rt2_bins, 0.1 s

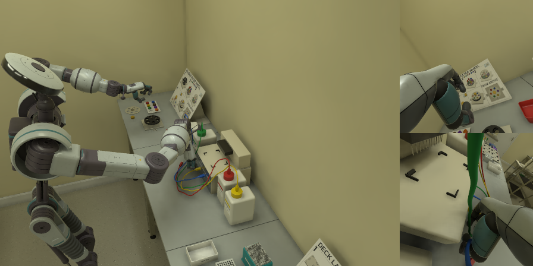R 734 86 45, 9 22 -97, -15 -96 -23, 11, tips 25 36 133, 26 81 135, 9 54 92. L 603 631 243, 53 15 -83, -80 -21 -55, 16, tips 24 -33 133, 26 -84 135, 9 -54 93. Base. Camera 250 -1488 1394, 27 78 -56, 95 -33 0

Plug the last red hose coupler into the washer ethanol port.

0 125 129 128 128 128 129 236 128 129 128 128 127 128 128 128 128 128 128 128 128 128 128 220 128 128 128 128 128 128 128 128 128 128 128 128
